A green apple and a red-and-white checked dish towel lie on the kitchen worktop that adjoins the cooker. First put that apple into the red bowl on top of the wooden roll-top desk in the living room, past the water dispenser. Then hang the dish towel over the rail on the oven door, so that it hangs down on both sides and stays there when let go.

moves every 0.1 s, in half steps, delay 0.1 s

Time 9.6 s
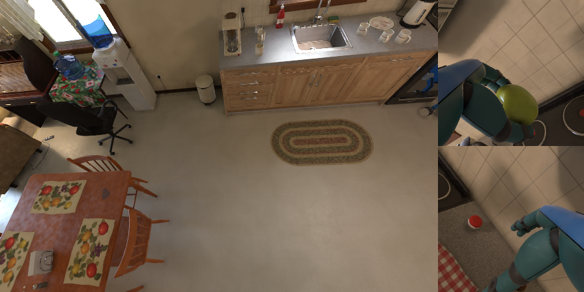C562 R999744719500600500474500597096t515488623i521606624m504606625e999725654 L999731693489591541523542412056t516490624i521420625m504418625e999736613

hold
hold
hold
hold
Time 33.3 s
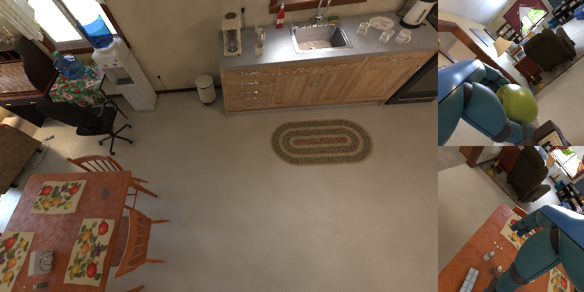C562 R187744131501600500400501498096t515488623i521606624m504606625e269725186 L185731021458591499591542501056t516490624i521420625m504419625e251736000

hold
B503500500
B504500500
B509500500
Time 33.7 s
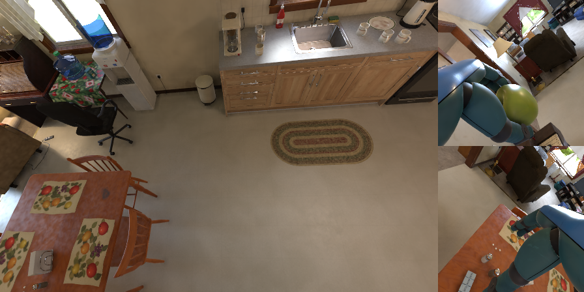C562 R186743132500600500400500498096t515488623i521606624m504606625e266725187 L184730021458591499591542501056t516490624i521420625m504419625e248736000

B513500500
B516500500
Lt499478497m501508499 B520500500
B524500500
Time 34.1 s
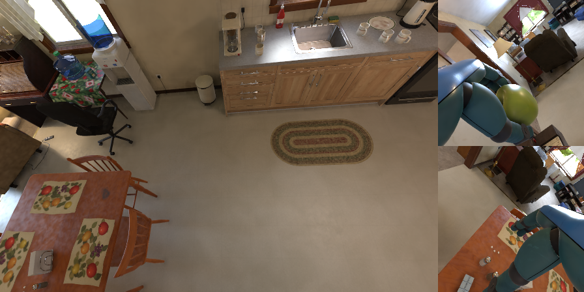C562 R178744131500600500400500498096t515488623i521606624m504606625e259725186 L176731021458591499591542501056t515490624i521420625m504419625e242736000

B528500500
B532500500
B536500500
Lt502478497i499513499m500509498 B539500500
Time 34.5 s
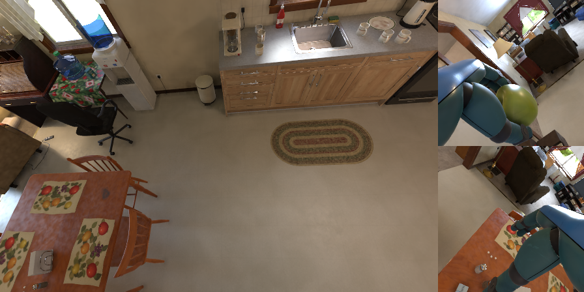C562 R166743131500600500400500498096t515488623i521606624m504606625e246725186 L164730021458591499591542501056t514490624i521420625m505418626e229736000

B542500499
B545500499
B548500500
B552500500
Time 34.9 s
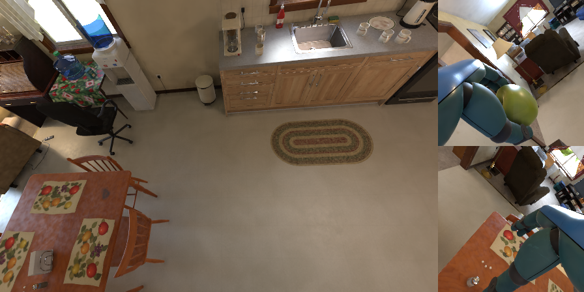C562 R147744131500600500400500499096t515488623i521606624m504606625e228725186 L145730021458591499591542501056t515490624i521420625m505419625e210736000

B554500500
B556500500
B561500500
B563500499
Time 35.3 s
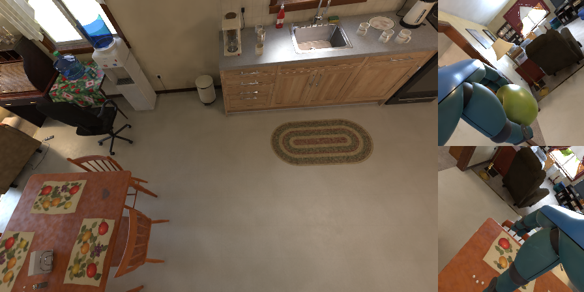C562 R124744131500600500400500499096t515488623i521606624m504606625e204725186 L122730020458591499591542501056t515490624i521420625m505419625e186736000

B565500499
B567500500
B568500500
B571500500
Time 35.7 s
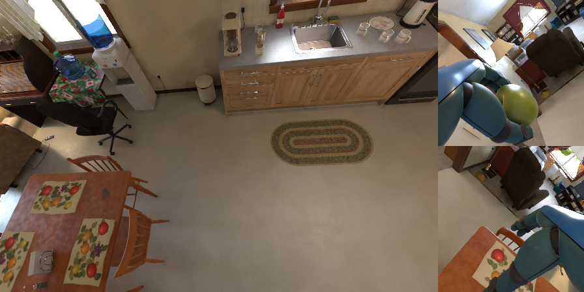C562 R096744131500600500400500499096t515488623i521606624m504606625e176725185 L093730020458591499591542501056t515490624i521420625m505419625e158736000

B572500499
Lt503477497 B574500499
B575500500
B576500500
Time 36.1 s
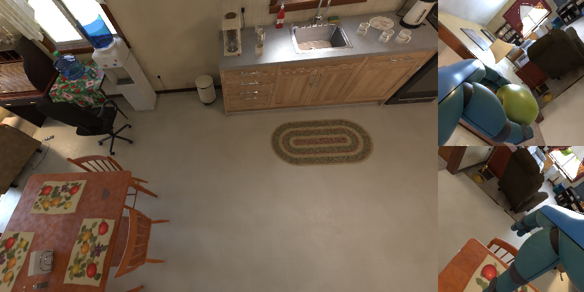C562 R065744131500600500400500499096t515488623i521606624m504606625e146725185 L062730020458591499591542501056t516490624i521420625m505419625e127736000

B577500500
B578500500
B579500499
B578500499
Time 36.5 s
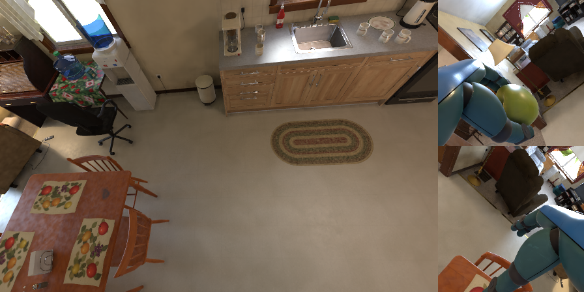C562 R032744130500600500400500499096t515488623i521606624m504606625e113725185 L030730020458591499591542501056t516490624i521420625m505419625e094736000

B579500500
B580500500
B579500499
B580500499
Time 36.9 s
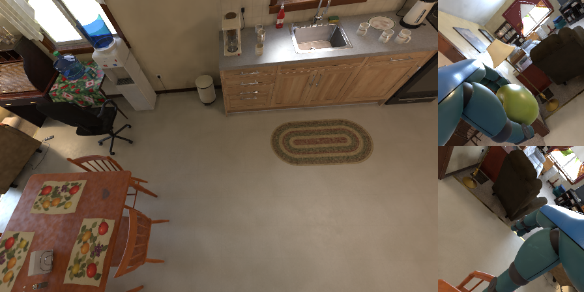C562 R000744130500600500400500499096t515488623i521606624m504606625e080725184 L000730020458591499591542501056t516490624i521420625m505419625e061736000

Lt500477497 B579500500
B578500500
B578500500
B576500500
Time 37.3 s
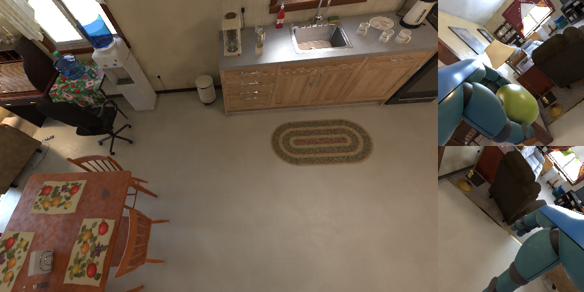C562 R000744130500600500400500499096t515488623i521606624m504606625e048725184 L000731019458591499591542500056t516490624i521420625m505419625e028736000

B576500499
B573500499
B571500500
B570500500
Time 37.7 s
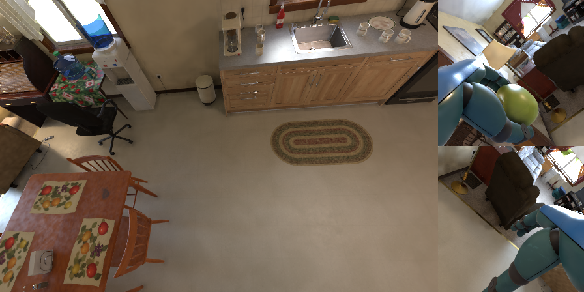C562 R000744130500600500400500499096t515488623i521606624m504606625e017725184 L000731019458591499591542500056t516490624i521420625m505419625e000736000

B569500500
B566500499
B564500499
B563500500
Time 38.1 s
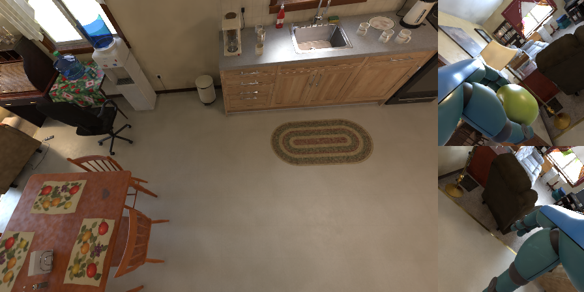C562 R000744130500600500400500500096t515488623i521606624m504606625e000725184 L000730019458591500591542500056t516490624i521420625m505419625e000736000

B558500500
B556500500
B553500500
B550500500
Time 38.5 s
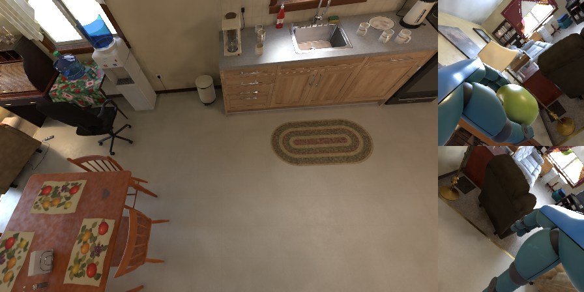C562 R000744130500600500400500499096t515488623i521606624m504606625e000725184 L000731019458591499591542500056t516490624i521420625m505419625e000736000

B548500499
B545500499
B541500500
B537500500
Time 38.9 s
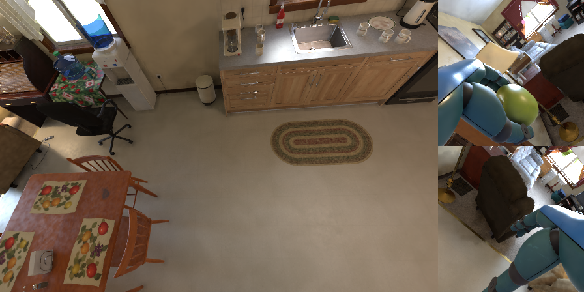C562 R000744130500600500400500500096t515488623i521606624m504606625e000725184 L000731019458591500591542500056t516490624i521420625m505419625e000736000

B534500500
B531500500
B527500500
B523500500
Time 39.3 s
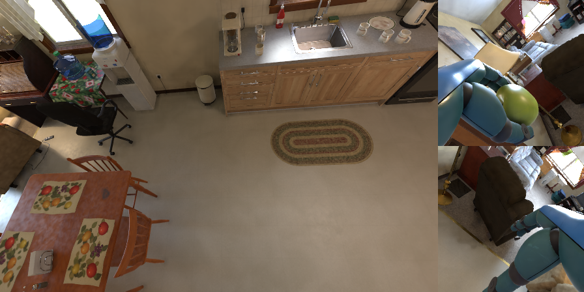C562 R000744130500600500400500500096t515488623i521606624m504606625e000725184 L000731019458591500591542500056t516490624i521420625m505419625e000736000

B520500500
B516500500
B512500500
B508500500
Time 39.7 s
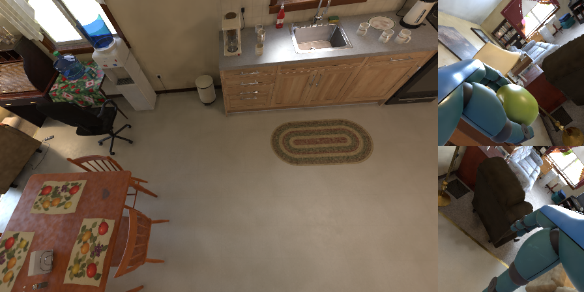C562 R000744130500600500400500500096t515488623i521606624m504606625e000725184 L000731019458591500591542500056t516490624i521420625m505419625e000736000

hold
B502500498
B505500493
B511500486
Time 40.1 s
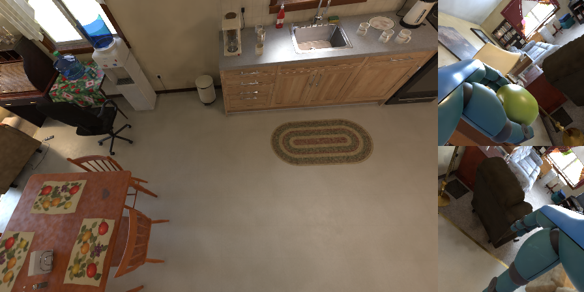C562 R000743131500600500400500500096t515488623i521606624m504606625e000725184 L000730020458591500591542499056t516490624i521420625m505419625e000736000

B516500479
B521499473
B526499466
B532499459
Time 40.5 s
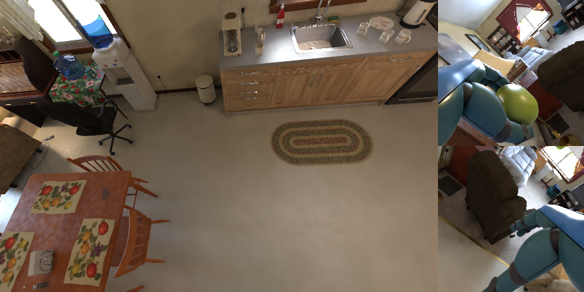C562 R000744141500600500400500508096t515488623i521606624m504606625e000725189 L000730031458591503590542493056t516490624i521420625m505419625e000736000

B537499452
B542498446
B545497441
B549497436
